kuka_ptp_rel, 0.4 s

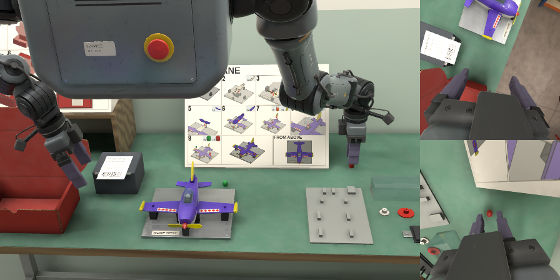R joints 28 7 27 44 19 -71 -135, 510 -461 835, 0 0 -100, 100 0 0, 30. L joints 63 75 -122 134 -27 -28 43, 204 226 983, 6 -34 -94, -99 -17 0, 94. Torso joints 627. Base. Camera -936 -234 1737, 86 11 -50, 9 -99 -5

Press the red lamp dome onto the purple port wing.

R: PTP_REL {A1 1.66, A2 0.80, A3 0.76, A4 -5.75, A5 -1.83, A6 3.94, A7 1.39}
R: GRIP(25.5)
